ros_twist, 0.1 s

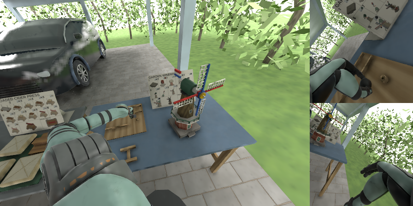R 330 -437 242, 21 35 -91, 87 35 34, 75, tips 13 -4 105, 18 83 105, 4 83 105. L 316 644 64, 2 10 -100, -71 -70 -8, 13, tips 13 -20 104, 13 -54 105, 5 -37 55. Base. Head 48 36. Camera 110 66 667, 47 60 -65, 74 -67 -9

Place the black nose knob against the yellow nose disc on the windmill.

right_twist: {linear: {x: 0.000, y: 0.000, z: 0.000}, angular: {x: 0.00, y: 0.00, z: 0.00}}
right_gripper: {position: 0.075}
right_thumb: {thumb_x: 0.000, thumb_y: 0.000, thumb_z: 0.000}
right_index: {index_x: 0.000, index_y: 0.000, index_z: 0.000}
right_middle: {middle_x: 0.000, middle_y: 0.000, middle_z: 0.000}
left_twist: {linear: {x: 0.007, y: -0.161, z: 0.071}, angular: {x: 0.55, y: -0.19, z: -0.35}}
left_gripper: {position: 0.000}
left_thumb: {thumb_x: 0.000, thumb_y: -0.020, thumb_z: -0.010}
left_index: {index_x: 0.000, index_y: 0.010, index_z: -0.010}
left_middle: {middle_x: 0.000, middle_y: 0.000, middle_z: 0.000}
cmd_vel: {linear: {x: 0.000, y: 0.000}, angular: {z: 0.00}}
head: {pan: 0.00, tilt: 0.00}
